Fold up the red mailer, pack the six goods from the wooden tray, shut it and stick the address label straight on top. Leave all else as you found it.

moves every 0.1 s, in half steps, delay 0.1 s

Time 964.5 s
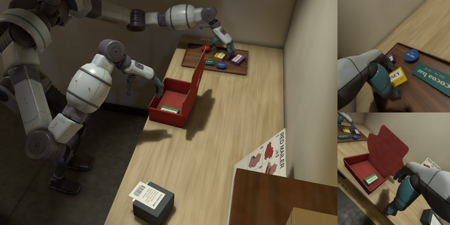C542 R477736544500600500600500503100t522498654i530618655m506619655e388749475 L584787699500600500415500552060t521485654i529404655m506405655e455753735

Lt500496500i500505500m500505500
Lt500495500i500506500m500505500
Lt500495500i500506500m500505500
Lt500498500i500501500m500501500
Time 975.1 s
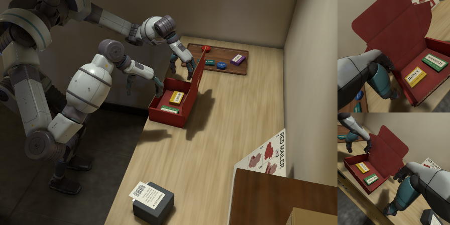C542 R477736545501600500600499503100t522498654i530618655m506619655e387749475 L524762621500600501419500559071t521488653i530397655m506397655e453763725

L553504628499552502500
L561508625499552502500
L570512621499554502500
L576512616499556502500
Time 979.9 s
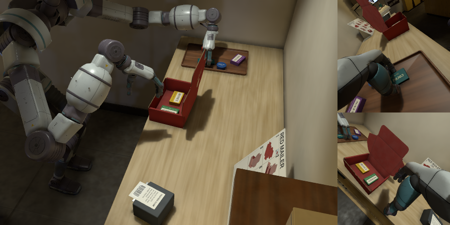C542 R477736544500600500600500503100t522498654i530618655m506619655e387749475 L560787684500600500510500600042t522475653i530413655m506413655e460748732

Lt500490499i500505499m500502499
Lt501484497i500507498m500504498
L500496500
L501472498t501485497i500510498m500506498
L501444498m500506499
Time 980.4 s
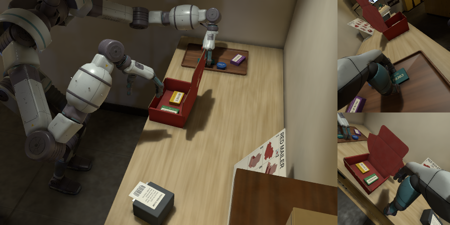C542 R477736545500600500600500503100t522498654i530618655m506619655e387749475 L560787684500600500510500600040t522473653i530413654m506412654e461747732

L500426500t501486498
L500426500
L500452500
L500482500
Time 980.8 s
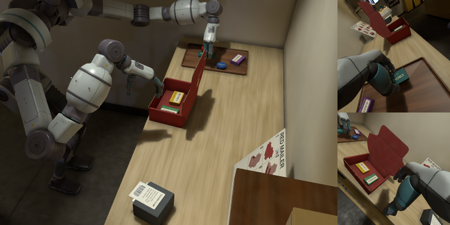C542 R477736544500600500600500503100t522498654i530618655m506619655e387749475 L560772684500600500510500600040t522474653i530413654m505413654e463742733

hold
hold
hold
hold
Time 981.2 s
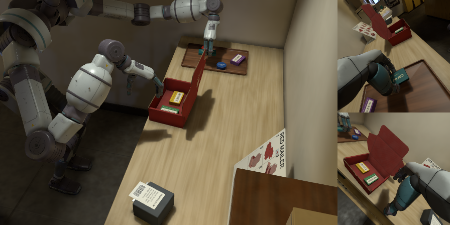C542 R477736545500600500600500503100t522498654i530618655m506619655e387749475 L560771684500600500510500600040t522474653i530413654m505413654e463742733

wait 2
L492468488500494500500
L480438472500486500500
L457444439500468500500e473514532
L435474407500452500500
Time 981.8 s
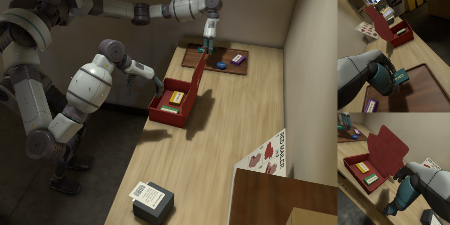C542 R477736545500600500600500503100t522498654i530618655m506619655e388749475 L557763680500600500502500600040t522474653i530413654m505413654e460743736

L421494389500444500500
L421498387497444500500
L424500386497444500500
L427500386497446500500
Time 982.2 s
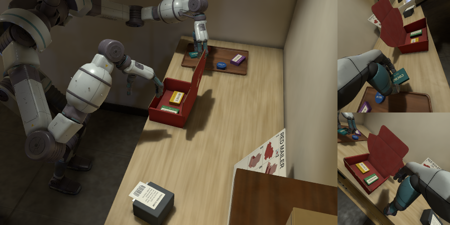C542 R477736545500600500600500503100t522498654i530618655m506619655e388749475 L542761657500600501463499593040t522474653i530413654m505413654e451752741

L432500383496452499500
L442502381497458497500
L450502380498464499500
L456500380500470500500
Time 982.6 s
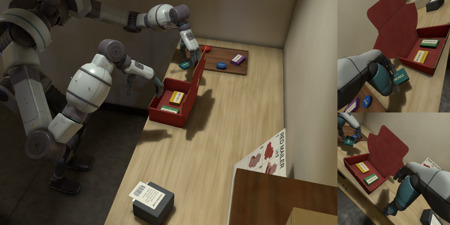C542 R477736545500600500600500503100t522498654i530618655m506619655e388749475 L528762632500600500433500574040t522474653i530414654m505413654e453760731

L459498380500472500500
L459498380500472500500
L457500378500472500500
L460500378500472500500
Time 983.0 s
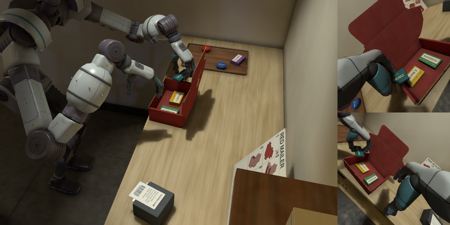C542 R477736545500600500600500503100t522498654i530618655m506619655e388749475 L519762607499600500419499558040t522474653i530414654m505413654e459765710

L460500378500472500500
L460500381501472498500
L461500389501474498500
L465500403501478498500
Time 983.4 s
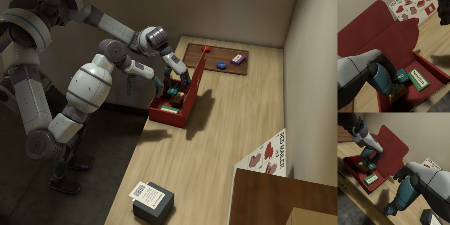C542 R477736544500600500600500503100t522498654i530618655m506619655e388749475 L511762581499600500408499540040t522474653i530414654m505413654e463768684

L479500442501488498500
L493500481
hold
L502500504498500499500
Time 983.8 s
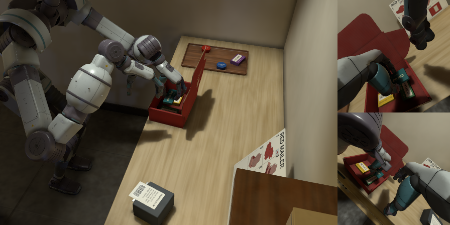C542 R477736544500600500600500503100t522498654i530618655m506619655e388749475 L507762571500600501405500533040t522474653i530414654m505413654e463768675

L500500500
hold
hold
hold
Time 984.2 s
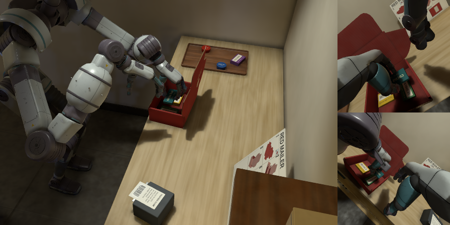C542 R477736544500600500600500503100t522498654i530618655m506619655e388749475 L507762571501600500405500532040t522474653i530414654m505413654e463768676

hold
hold
hold
hold
hold
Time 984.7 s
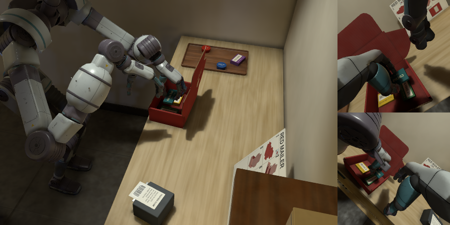C542 R477736544500600500600500503100t522498654i530618655m506619655e388749475 L507762571500600500405500532040t522474653i530414654m505413654e463768676

hold
L500532500
L500566500
L500582500e473530525
L500572500e476524524
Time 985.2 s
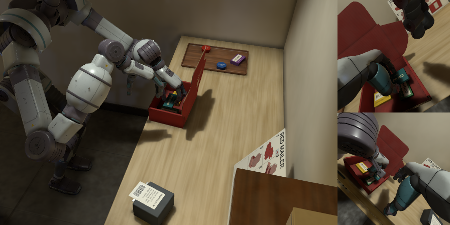C542 R477736544500600500600500503100t522498654i530618655m506619655e388749475 L507770571500600500405500532040t522474653i530414654m505413654e461771677

L497558500e480522517
L496544499e484518513
L498524499
hold
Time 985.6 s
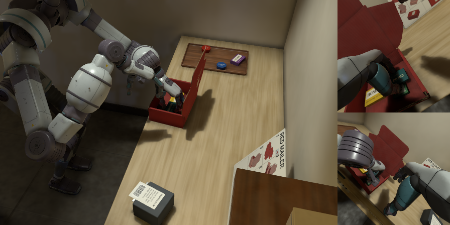C542 R477736544500600500600500503100t522498654i530618655m506619655e388749475 L507782571500600500405500533040t522474653i530414654m505413654e456776681

hold
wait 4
L500500503
hold
hold
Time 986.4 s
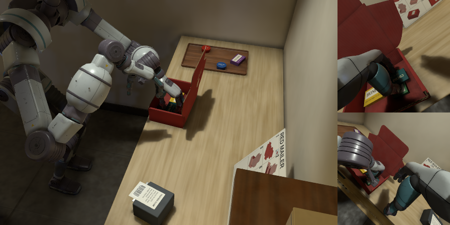C542 R477736544500600500600500503100t522498654i530618655m506619655e388749475 L507782571500600500405500532040t522474653i530414654m505413654e456776682

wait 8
Li500508499m501505499
Lt500493499i500504500m500502500
Lt500501500i500500499m499500500
Li500500499m499500500
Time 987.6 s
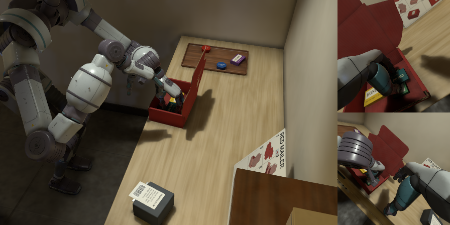C542 R477736544500600500600500503100t522498654i530618655m506619655e388749475 L507782571500600500405500532041t522474654i530413655m506413655e456776682

Lt500501500i500499500m500499500
hold
Lt500501500i500498500m501498500
Lt500505500i500495500m500494500
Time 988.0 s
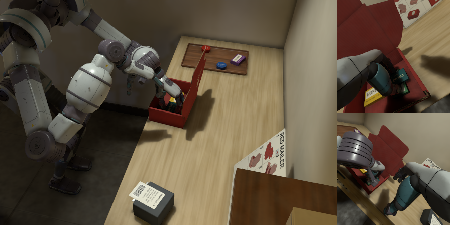C542 R477736544500600500600500503100t522498654i530618655m506619655e388749475 L507782571500600500405500532044t521476654i530411655m505411655e456776682

Lt500509500i500492500m500491500
Lt500510499i500489500m500489499
Lt500509500i500489500m500490500
Lt500505500m500493500
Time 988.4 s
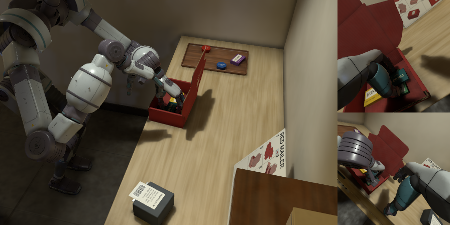C542 R477736544500600500600500503100t522498654i530618655m506619655e388749475 L507782571500600500405500532065t521486653i530400655m505400654e456776682

hold
hold
hold
L500476500
L500438500
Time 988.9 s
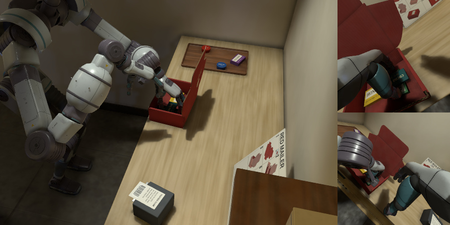C542 R477736544500600500600500503100t522498654i530618655m506619655e388749475 L507782571500600500405500532072t521488653i530396655m505396655e457776681

L505410510
L511402528502502501500
L521426561e525466535
L534462598500504500500e509480582
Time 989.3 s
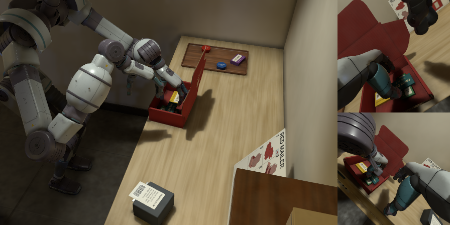C542 R477736544500600500600500503100t522498654i530618655m506619655e388749475 L508766574500600500406500533072t521488654i530396655m505396655e461770679

L542492623e492492610
L543500630499504502500
L545500629499504502500
L543500627502504501500
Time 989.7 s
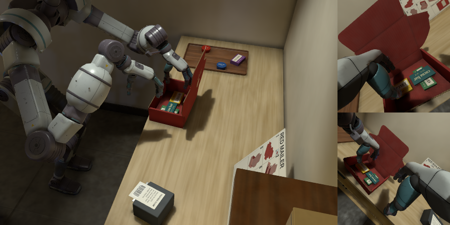C542 R477736545501600500600499503100t522498654i530618655m506619655e388749475 L517761601500600500407500536072t521488654i530396655m505396655e459767706

L543502627502504501500
L543500627500504500500
L553502625500504500500e469474597
L564502619500506500500e474468586
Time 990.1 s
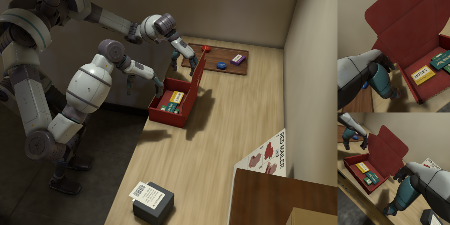C542 R477736544501600500600499503100t522498654i530618655m506619655e387749475 L526761628500600500408500539072t521488654i530396655m505396655e452763727

L578504605500506500500
L593504591500508500500
L606508579500508500500
L614508570500508500500
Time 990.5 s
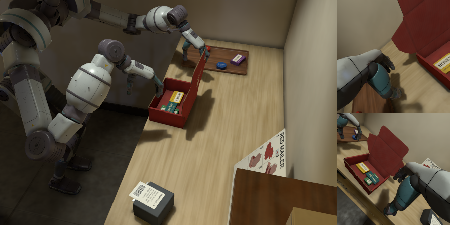C542 R477736545501600500600499503100t522498654i530618655m506619655e387749475 L541762647500600500410500543072t521488654i530396655m505396655e450759736

L617510564501510498500
L615508563500510497500
L614508564500508497500
L615508565500508497500
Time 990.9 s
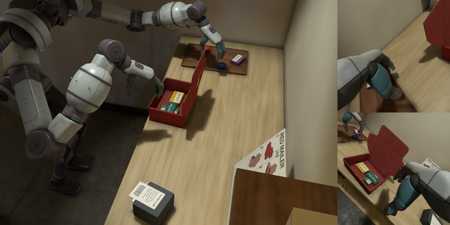C542 R477736544500600500600500503100t522498654i530618655m506619655e388749475 L568764663499600500414499551072t521488654i530396655m505396655e459751732

L618508565500510497500
L618508565501510498500
L609508560503508497500
L599506551501508496500
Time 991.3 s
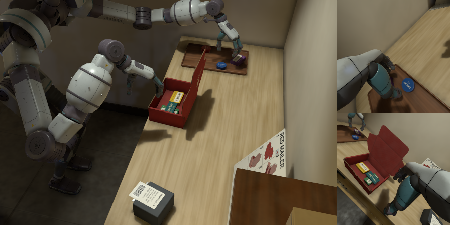C542 R477736545500600500600500503100t522498654i530618655m506619655e388749475 L593766678498600499418499557072t521488654i530396655m505396655e471739721

L568504535
L531498513503502497500
hold
hold
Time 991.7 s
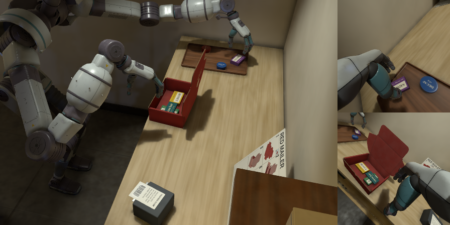C542 R477737544500600500600500503100t522498654i530618655m506619655e388749475 L605766684499600499420500560072t521488654i530396655m505396655e476732714

L500502500
hold
hold
hold
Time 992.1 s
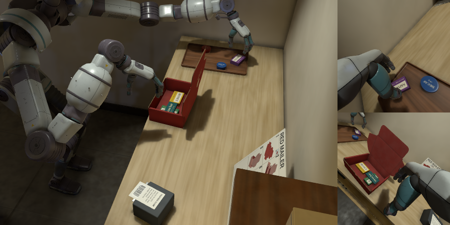C542 R477736545500600500600500503100t522498654i530618655m506619655e388749475 L605766684500600500420500559072t521488654i530396655m505396655e476732715

hold
hold
hold
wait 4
L496532505500502500500
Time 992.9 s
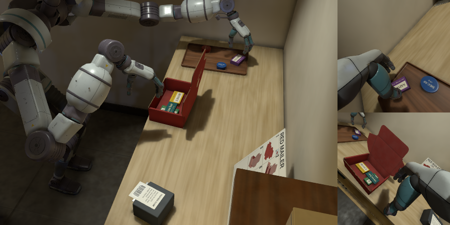C542 R477736544500600500600500503100t522498654i530618655m506619655e388749475 L605766684500600500420500559072t521488654i530396655m505396655e476732715

L495562509500506500500
L495576509
L498564506500502500500
L499558502500502500500
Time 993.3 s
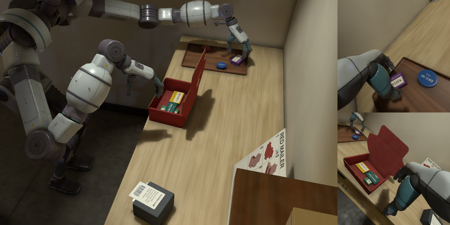C542 R477736545500600500600500503100t522498654i530618655m506619655e388749475 L604778686500600500421500562072t521488654i530396655m505396655e475736714

L498548499
L498532499
hold
hold
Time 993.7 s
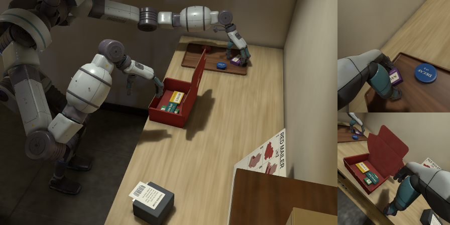C542 R477736544500600500600500503100t522498654i530618655m506619655e388749475 L603787686500600500422500562072t521488654i530396655m505396655e474739713

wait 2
Lt500496500i500502500m500503500
Lt500493500i500505500m500505500
Lt500494500m500505500
Lt500495500i500505500m500506500
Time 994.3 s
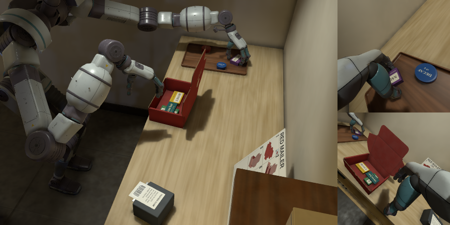C542 R477736544500600500600500503100t522498654i530618655m506619655e388749475 L603787686500600500422500562064t521484654i530399655m505399655e474739713

Lt500497500i500505500m500506500
Lt500497500i500505500m500506500
Lt500497500i500505500m500506500
Lt500496500i500505500m500506500
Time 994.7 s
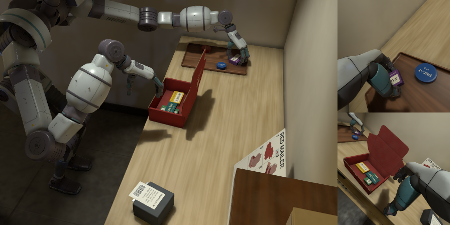C542 R477736544500600500600500503100t522498654i530618655m506619655e388749475 L603786686500600500422500562054t521480654i530406655m505406655e474739713

Lt500501500i500505500m500501500
Lt500499500i500501500m500502499
Lt500493499i500503499m501503499
Lt501486498i500506499m501505499
Lt501483497i500508498
